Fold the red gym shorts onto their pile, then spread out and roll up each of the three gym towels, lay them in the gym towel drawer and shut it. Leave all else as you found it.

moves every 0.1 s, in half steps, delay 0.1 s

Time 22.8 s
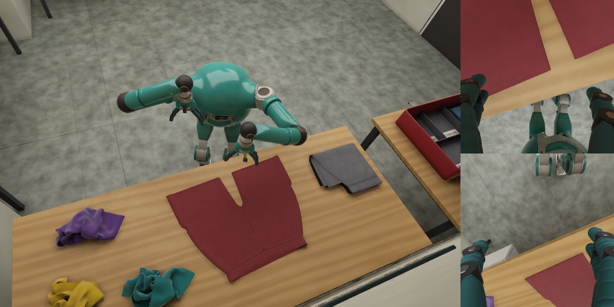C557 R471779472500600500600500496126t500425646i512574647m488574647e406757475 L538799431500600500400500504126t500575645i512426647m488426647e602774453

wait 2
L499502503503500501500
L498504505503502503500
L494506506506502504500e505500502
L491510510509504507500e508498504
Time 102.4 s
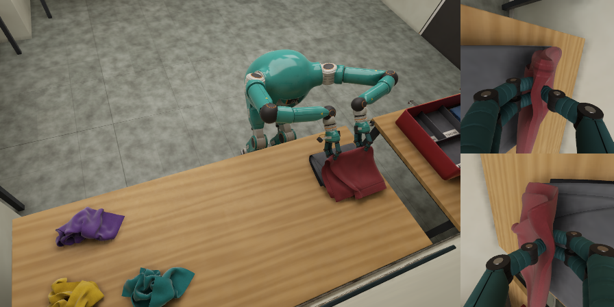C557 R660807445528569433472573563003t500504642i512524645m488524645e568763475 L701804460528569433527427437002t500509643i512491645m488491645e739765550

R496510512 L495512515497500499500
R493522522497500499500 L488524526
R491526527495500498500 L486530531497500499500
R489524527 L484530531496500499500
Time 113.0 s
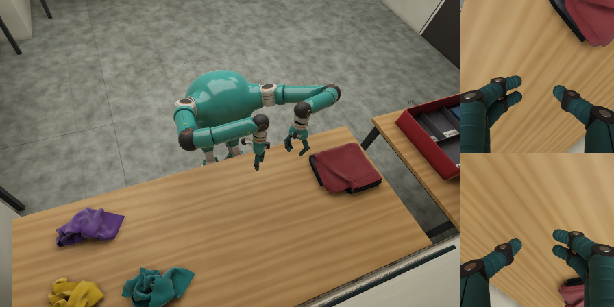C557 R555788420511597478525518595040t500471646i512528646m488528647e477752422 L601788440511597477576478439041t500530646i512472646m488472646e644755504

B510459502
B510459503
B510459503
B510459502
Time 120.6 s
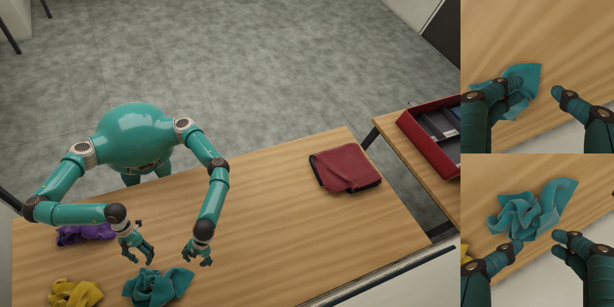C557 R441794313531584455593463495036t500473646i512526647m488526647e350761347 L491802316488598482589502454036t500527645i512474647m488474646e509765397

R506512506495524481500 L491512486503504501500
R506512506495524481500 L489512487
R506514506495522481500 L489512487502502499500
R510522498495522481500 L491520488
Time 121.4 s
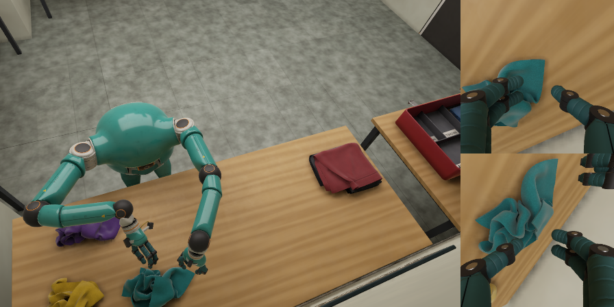C557 R445803313536570439572437470036t500473646i512526647m488526647e350767345 L487810310487598484588504452036t500527645i512474647m488474646e501769392

R516536486496518482500e521522493 L494534489
R514536484496518482500e519522493 L493534488
R512532487496518484500e519522493 L494532489
R508522493497512491500 L495520493
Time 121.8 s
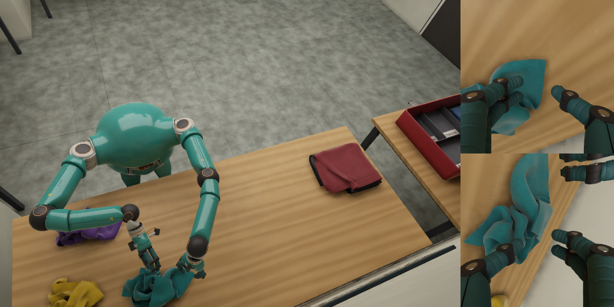C557 R448810309535563431558427463036t500473646i512526647m488526647e353772343 L486818308487598484588503452036t500527645i512474647m488474646e499773390

hold
hold
hold
R504510488 L503510501
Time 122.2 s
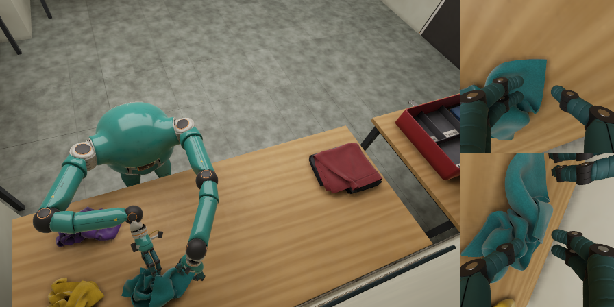C557 R449813308534561428553424461036t500473646i512526647m488526647e355774343 L485820307488598484588503452036t500527645i512474647m488474646e498775389

R510520475 L503522501
R513526472 L503528501
R511524473 L501528502502500499500
R511524473502502499500 L501526502e505508502
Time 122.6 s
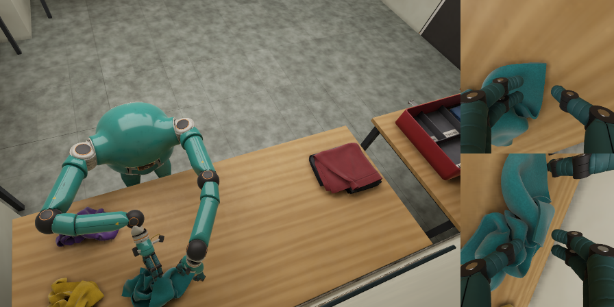C557 R451816304534561428553425461036t500473646i512526647m488526647e357776342 L486824307488598484588503452036t500527645i512474647m488474646e500777390

R510522475 L501524502e507506502
R507514485500500500500 L503514501e504502501
R502504495
hold
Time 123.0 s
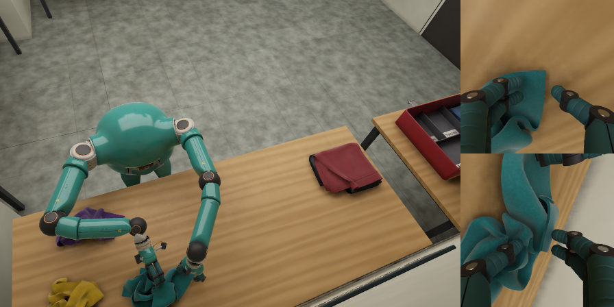C557 R453821299533561428553425460036t500473646i512526647m488526647e359779341 L486829307488598485588503452036t500527645i512474647m488474646e501778390

hold
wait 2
Rt500506500i500495500m500494500
hold
Ri500495500
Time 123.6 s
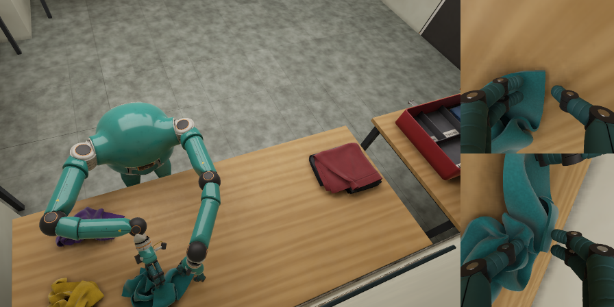C557 R453820299533561428553425460032t500475646i512525647m488524647e359779341 L486829307488598485588503452036t500527645i512474647m488474646e501778390

Rt500506500i500495500m500494500
Rt500505500i500495500m500494500
Rt500505500i500495500
Rt500506500i500495500m500494500
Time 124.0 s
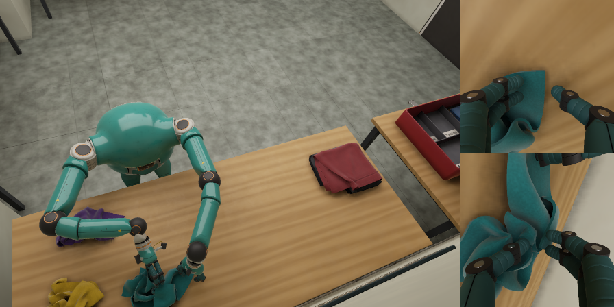C557 R453820299533561428553425460019t500482646i512519647m488517647e359779341 L486829307488598485588503452036t500527645i512474647m488474646e501778390

Rt500505500i500495500m500494500
Rt500505500i500495500m500494500
Rt500506500i500495500m500494500
Rt500505500i500495500m500494500
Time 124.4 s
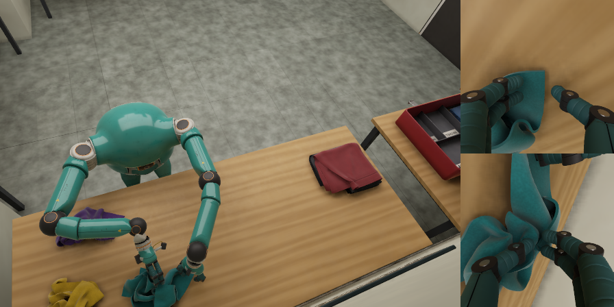C557 R453820299533561428553425460007t500488646i512513647m488511647e359779341 L486829307488598485588503452036t500527645i512474647m488474646e501778390

Rt500506500i500495500m500494500 L500502500
Rt500506500i500495500m500494500 L500504500
Rt500506500i500495500m500494500 L500506500
Rt500505500i500495500m500495500 L500506500
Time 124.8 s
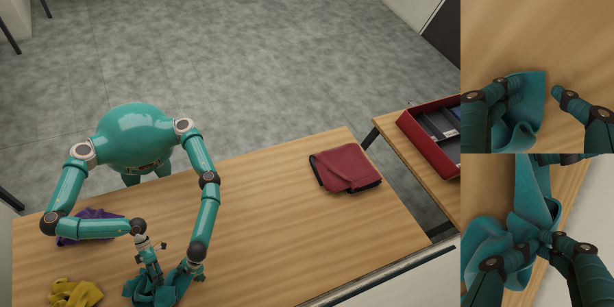C557 R453820299533561428553425460000t500494646i512508647m488505647e359779341 L486829307488598485588503452036t500527645i512474647m488474646e501778390

Ri500495500m500495499 L499508498
Ri500494500 L499508498
Rt500509496i500495497m500492496 L497506499
Rt500520489i500486493m500484492 L499506498
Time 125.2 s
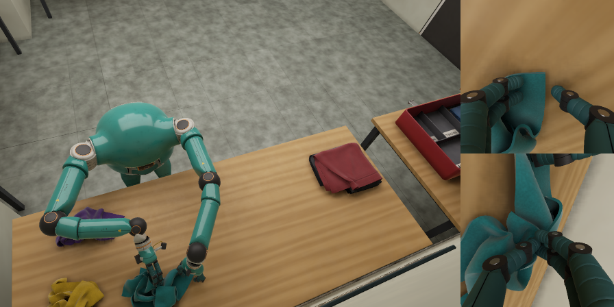C557 R453820299533561428553425460000t500495647i512504648m488504648e359779341 L486831307488598485588504452036t500527645i512474646m488474646e501779390

Rt500529481i500479487m500476486 L499508498
Rt500529479i500478487m500475485
Rt500527481
Rm500479487 Li500499501
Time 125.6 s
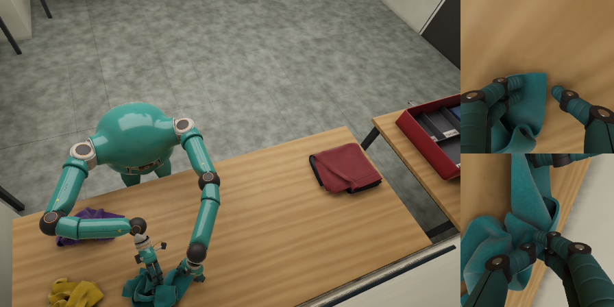C557 R453820299533561428553425460000t500503643i512500645m488497645e359779341 L485831307488598485588504452036t500527645i512475646m488474646e501779390

Rt500522484
Li500498501
Li500499501
Lt500496500i500504501m500505500
hold
Lt500496500
Lt500496500i500505500m500505500
L502506499t500496500i500505500m500505500
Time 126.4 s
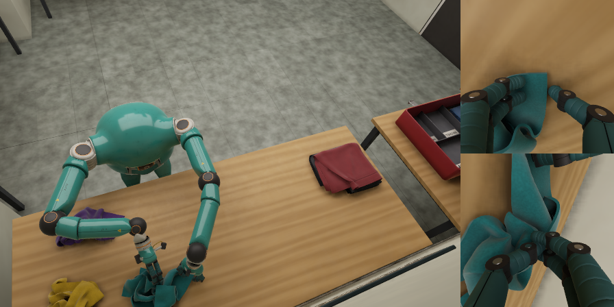C557 R453820299533561428553425460000t500503643i512500645m488497645e359779341 L485831307487598485588504452028t500523645i512477647m488479646e501779390

Lt500496500i500505500
Lt500496500i500505500m500505500
Lt500496500i500504500m500505500
Lt500496500i500504500
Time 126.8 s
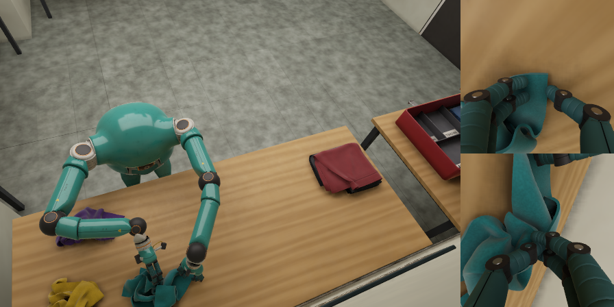C557 R453820299533561428553425460000t500503643i512500645m488497645e359779341 L485831307487598485588504452019t500518645i512481646m488484646e501779390

Lt500496500i500504500m500505500
Lt500496500m500505500
Lt500496500i500504500m500505500
L504508499t500496501m500505500
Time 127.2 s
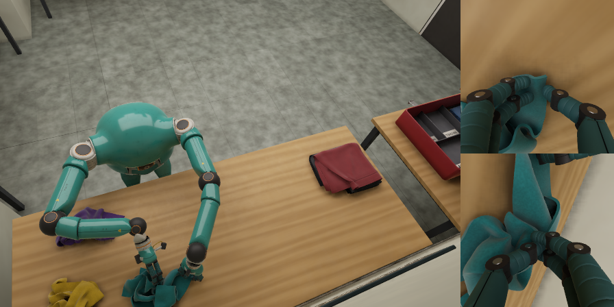C557 R453820299533561428553425460000t500503643i512500645m488497645e359779341 L485831307487598485588504452010t500514645i512484646m488489647e501779390

Lt500496501i500503501m500505500
L502506499t500496500i500500501m500505500
Lt500494500i500498501m500505500
Lt500494500m500506500
Lt500493499
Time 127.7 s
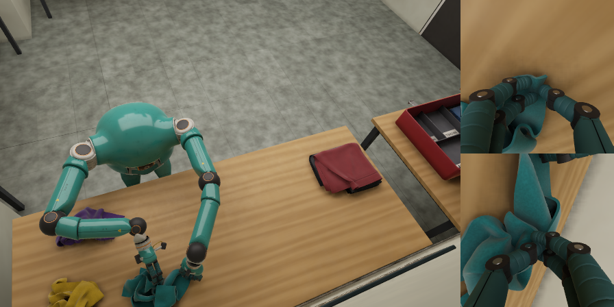C557 R453820299534561428553425460000t500503643i512500645m488497645e359779341 L485831307488598485588504452003t500510646i512485646m488494647e501779390

Lt500492496i500504499m500507497
Lt500481490i500514496m500516492
Lt500472482i500522491m500524486
Lt500473482i500522490m500522487
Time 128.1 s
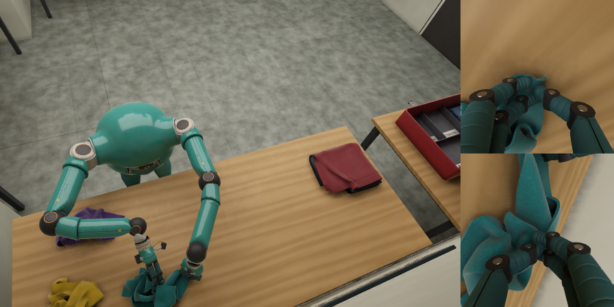C557 R453820299533561428553425460000t500503643i512500645m488497645e359779341 L485831307488598485588504452000t500502644i512487645m488501645e501779390

Lt500477484i500521491m500516490
hold
Ri500482490m500482489
R500500500t500513490i500491494m500491493 L500496500
R499498503t500491500i500509500m500510500 L500482500
R498496505499500498500t500480502i500523502m500525502 L502472499
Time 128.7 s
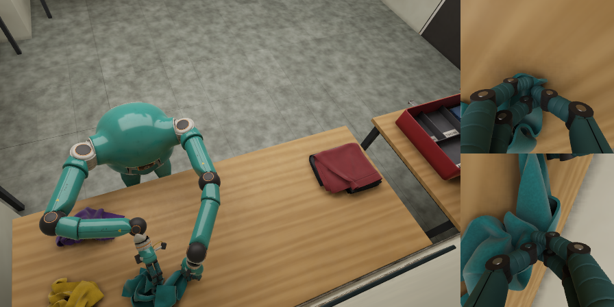C557 R453820299533561428553425460000t500503643i512500645m488497645e359779341 L485831307488598485588504452000t500501643i512487645m488505643e501779390

R498494505t500474503i500521502 L500470500
Rt500475505i500520503m500523504 L500482500
Rt500484502i500510501m500513501 L500494500
hold
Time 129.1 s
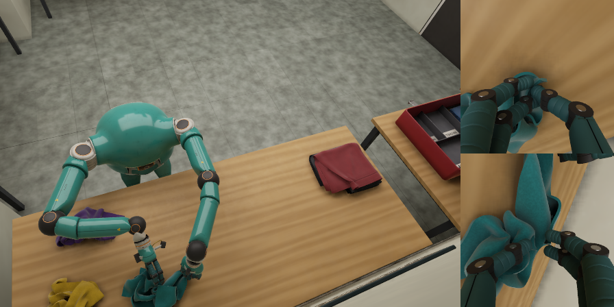C557 R453819300534561428552424461021t500481645i512520646m488519646e358779341 L485825307488598485588503452000t500501643i512488645m488505643e500777390

hold
hold
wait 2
R495492510
R493480517498500501500
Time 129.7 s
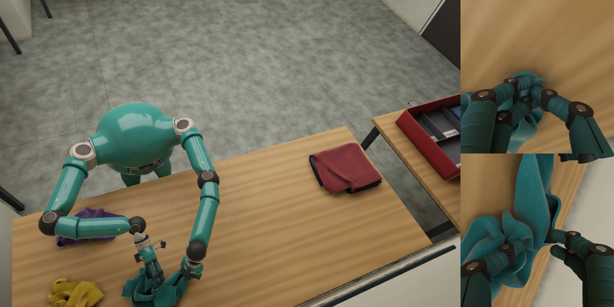C557 R453819300534561428552424461033t500474645i512525647m488525646e358779341 L485825307488598485588503452000t500501643i512488645m488505643e500777390

R504466511
R513460502e517474505
R513474500
hold
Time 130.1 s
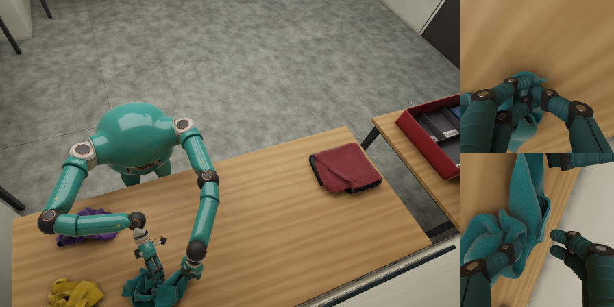C557 R453813302534560428552424461033t500474645i512525647m488525646e359775342 L485825307488598485588503452000t500501643i512488645m488505643e500777390

hold
hold
R507510491
R514520484503500501500
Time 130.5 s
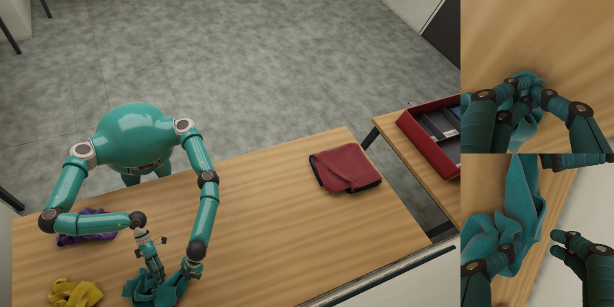C557 R454812302534560428552424461033t500474645i512525647m488525646e359774342 L485825307488598485588503452000t500501643i512488645m488505643e500777390

R517524481
R514522484
R507514491
hold
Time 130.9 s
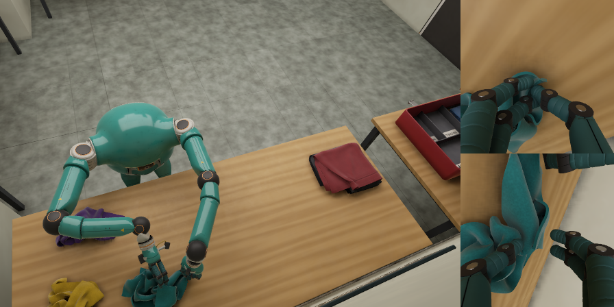C557 R457817299533561428553425460033t500474645i512525647m488525646e363777342 L485825307488598485588503452000t500501643i512488645m488505643e500777390

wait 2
Rt500505500i500495500m500496500
hold
Rt500505500i500495500m500496500
Rt500505500i500495500m500496500
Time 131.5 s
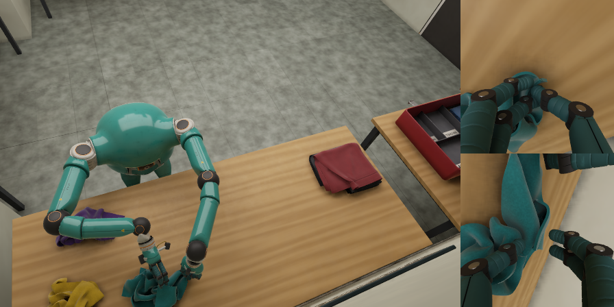C557 R457817298533561428553425460028t500477645i512522647m488522646e363778342 L485825307488598485588503452000t500501643i512488645m488505643e500777390

Rt500505500i500495500m500496500
Rt500505500i500495500m500496500
Rt500505500i500495500m500496500
Rt500505500i500495500m500496500
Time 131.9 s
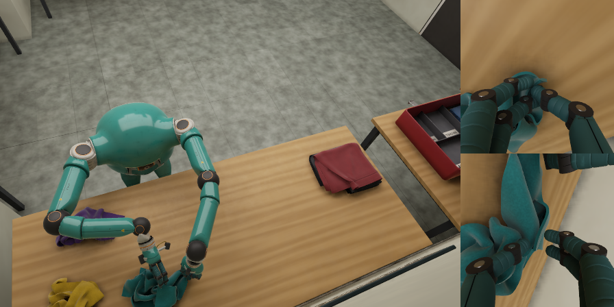C557 R457817298533561428553425460017t500483645i512516647m488518646e363778342 L485825307488598485588503452000t500501643i512488645m488505643e500777390

Rt500505500i500495500m500496500
Rt500505500i500495500m500496500
Rt500505500i500495500m500496500
Rt500505500i500494500m500496500
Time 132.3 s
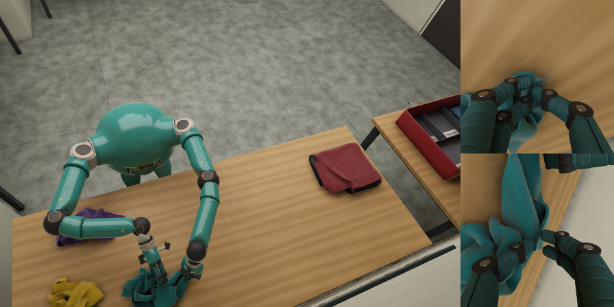C557 R457817298533561428553425460007t500489645i512511647m488514646e363778342 L485825307488598485588503452000t500501643i512488645m488505643e500777390

Rt500505500i500494500m500495500
Rm500495500
Rt500505500i500494500m500495500
Rt500505500m500495500
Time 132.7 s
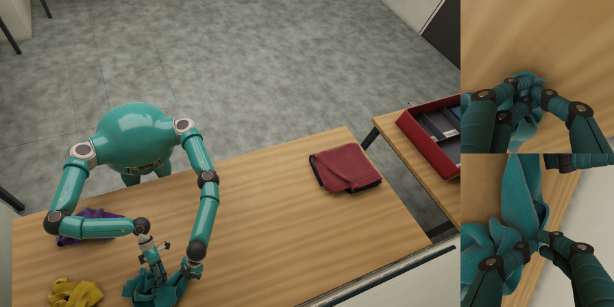C557 R457817298533561428553425460000t500494646i512505647m488509647e363778342 L485825307488598485588503452000t500501643i512488645m488505643e500777390

Rm500495500
Rm500495500
Ri500496498m500499499
Rt500514493i500487494m500491495
Rt500524486i500479489m500483491
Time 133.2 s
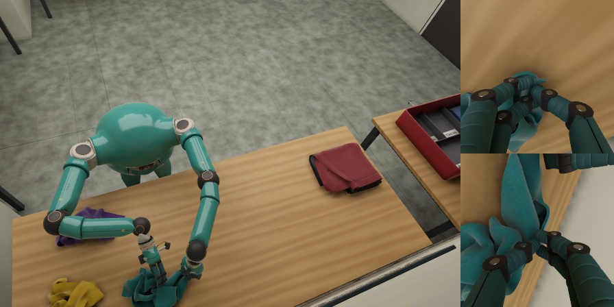C557 R457817298533561428553425460000t500496647i512504648m488505647e363778342 L485825307488598485588503452000t500501643i512488645m488505643e500777390

Rt500530479i500474485m500477487
hold
Rt500526481
Rt500523484i500481488m500482490
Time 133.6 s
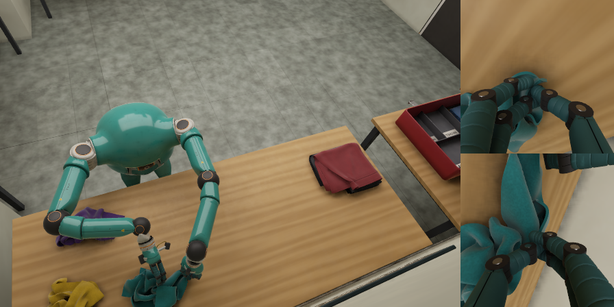C557 R457817298533561428553425460000t500503643i512497645m488500645e363778342 L485825307488598485588503452000t500501643i512488645m488505643e500777390

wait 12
R496484499 L503480508501506496500
R490470502 L505460515499512492500
R489462504 L506450517499512492500
R489464504 L505452519499512492500
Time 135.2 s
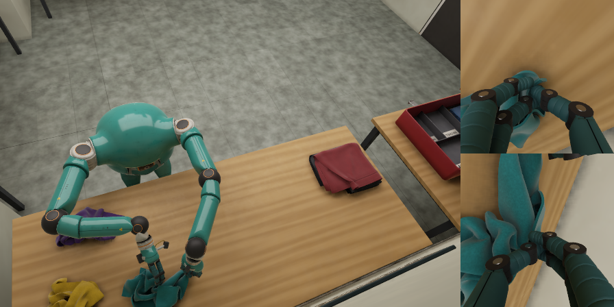C557 R456813299534561428553425460000t500503643i512497645m488500645e362776342 L486820309491598485585500447000t500501643i512488645m488505643e501774391

R488464502500502500500 L504454518499512492500
R487464505501502497500t500492502i500507501m500504502e489478504 L507454519500512489500e505464513
R486462507507504491500e485478505 L507454521500514487500
R483462511515508484500i500506501 L511454526497516486500
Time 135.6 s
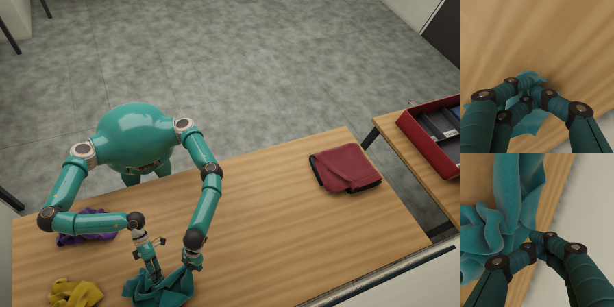C557 R453805300534561429551424459000t500501644i512499645m488501646e359772343 L488810313497599485580494440000t500501643i512488645m488505643e503768393

R483462512519510481500 L514456527497518486500
R483460512521510482500t500504498i500497499m500495498 L514452527496518484500
R481462511521510482500t500505497i500496498m500494497 L511454526496518484500
R481464511519510482500 L513458523497516486500
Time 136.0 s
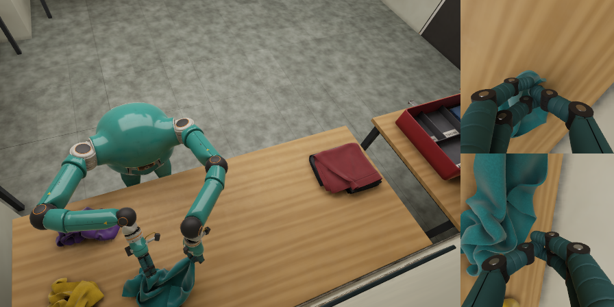C557 R450797302538566435537425445000t500500643i512499645m488501646e354769344 L491800319506598482570483430000t500501643i512488645m488505643e507761398

R490478508510506488500t500502499i500500499m500497498 L507474514499510492500
Rt500504498i500498499m500496498 L504492505
R499502498t500506497i500496498m500494497
Rt500508495i500494497m500492496
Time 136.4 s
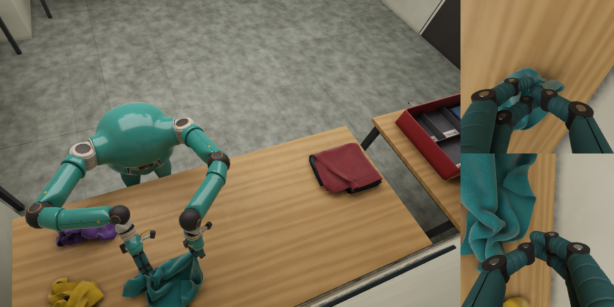C557 R448793304540567438529426439000t500501643i512499644m488501645e351768344 L492795321510598481564479426000t500501643i512488645m488505643e509758401

Rt500506497i500496498m500494497
hold
Rt500506497i500496498m500494497
hold
Ri500497498m500494498
hold
Rt500505497
Rt500504498i500498499m500496498
Rt500503498
hold
Rt500504498
Rt500506497i500496498m500494497
Rt500507497
Rt500505498i500497499m500495498
Rt500504498i500498499m500496498
Rt500499500i500501500m500499500
Rt500497501i500503501m500501500
Rt500499500i500501500m500499499
Rt500504498i500497499m500495498
Rt500507496i500495497m500493496
Rt500507496m500493497
Rt500504498i500498499m500495498
Rt500507496i500496497m500493497
Ri500496498
Rt500506497m500494497
Rt500507496i500495498m500493497
Rt500507497i500496498m500494497
Rt500505497i500497498m500495497
Rt500504498i500498499m500496498
Rt500503499i500499500m500497499
Rt500506497i500496498m500494497
Rt500504498i500498499m500496498
Rt500498501i500502501m500499500
Rt500499500i500501500m500499500
hold
Rt500499500i500501500
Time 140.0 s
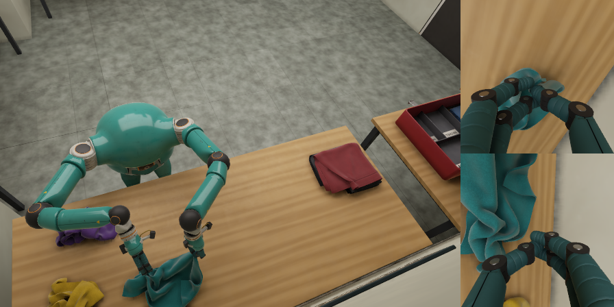C557 R447793304540567438530426439000t500501642i512499644m488500645e351768344 L492795321510598481564479426000t500501643i512488645m488505643e509758401

Rt500503498i500498499m500496498
Rt500505497i500497498m500495497
Rt500506497i500496498m500494497
Rt500508496i500495497m500493496
Rt500509495i500494497m500492496
Rt500507497i500495498m500493497
Rt500506497i500496498m500494497
Rt500505497m500495498
Rt500501500i500501500m500498500
Rt500501499i500500499m500498499
hold
Rt500500499i500501500m500498499
Rt500508496i500494497m500492496
Rt500511494i500492496m500490495
Ri500491496m500489495
R498498501501494502500t500506496i500496498m500494497 L499494503498500501500
R492494503502482506500t500488502i500513502m500511501 L499482509495502504500
R487492505503472508500t500467503i500529503m500528502 L498472513494504506500
R485490505502470506500t500462504i500535503m500534502 L498470513492504507500
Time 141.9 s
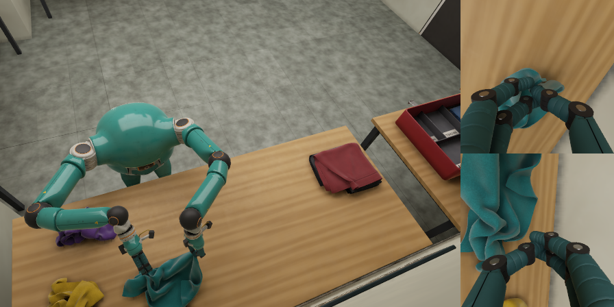C557 R447792304542569441535427441000t500500642i512499644m488501645e349768345 L492793322508597479564479426000t500501643i512488645m488505643e511758402

R487492505502470506500t500465504e472498506 L498472513494504506500
R487490505503470508500t500483500i500520500m500518500e475494507 L498472513494502506500
R488490507503470508500 L498472513494502506500
R487492505505470507500 L500474513494504506500
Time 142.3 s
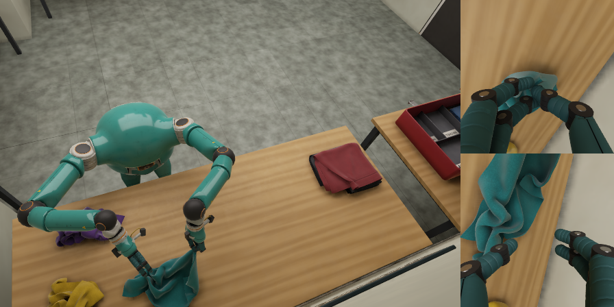C557 R444791305551572453551431449052t500464646i512533647m488533647e343768346 L492787325503597474564478426000t500501643i512488645m488505643e515755406

R487492505505470507500 L500472513494504506500
R487492505503470508500 L498472513492504507500e516488522
R487492505503470508500 L498472513492504507500
R487492505503470508500 L498470513494502506500
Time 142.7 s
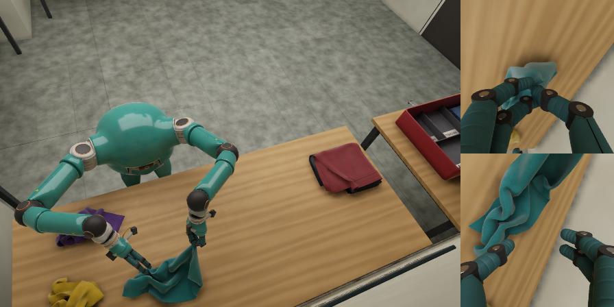C557 R442789307556576467565435461059t500461645i512538647m488537647e341769346 L491781327497595469563477425000t500501643i512488645m488505643e518754410

R487490505503470508500 L500472511494502506500
R488492507503470508500 L500472513494504506500
R489492506503470508500 L498472513494504506500
R489492504503470508500 L498472513494504506500
